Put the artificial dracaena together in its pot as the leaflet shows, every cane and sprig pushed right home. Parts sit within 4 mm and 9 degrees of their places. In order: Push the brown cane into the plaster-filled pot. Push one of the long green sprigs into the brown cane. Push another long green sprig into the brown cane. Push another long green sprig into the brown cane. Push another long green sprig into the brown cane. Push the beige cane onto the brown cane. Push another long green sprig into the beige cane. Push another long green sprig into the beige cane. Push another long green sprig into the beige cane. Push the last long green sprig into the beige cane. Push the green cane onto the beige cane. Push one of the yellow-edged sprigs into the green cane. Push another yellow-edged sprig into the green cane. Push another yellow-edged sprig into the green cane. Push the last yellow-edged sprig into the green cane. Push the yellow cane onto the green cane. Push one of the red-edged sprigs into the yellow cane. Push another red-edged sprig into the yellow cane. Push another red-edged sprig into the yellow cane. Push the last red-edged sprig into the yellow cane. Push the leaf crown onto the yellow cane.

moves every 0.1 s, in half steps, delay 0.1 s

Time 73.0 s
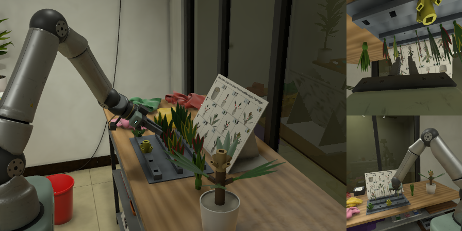C522 R485640570578561516484494599020e415534509

R477530578497484483500
R485526562497488487500
R495520542499494493500
R501514525
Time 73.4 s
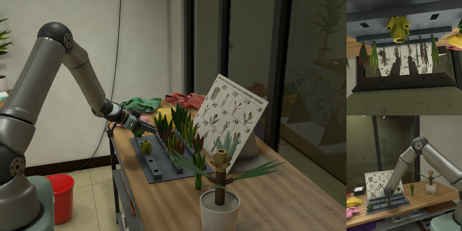C522 R480647587583551523473500596020e414545522

R504506511
hold
hold
R506504501
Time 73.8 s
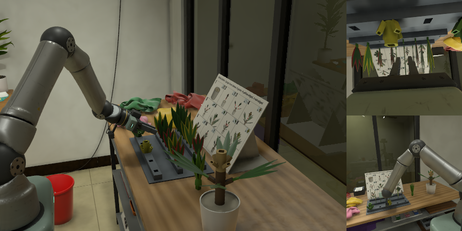C522 R480649591583550524472500596020e414547524

R516508504
R528516507
R537522511
R542526514
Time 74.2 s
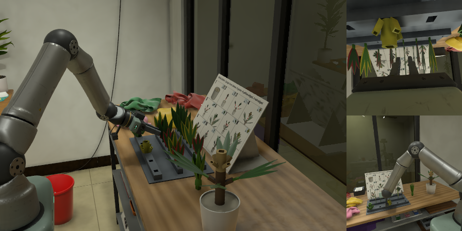C522 R485651592583550524472500596020e416549525

R541524511
R530518508
R518512504
R508504502
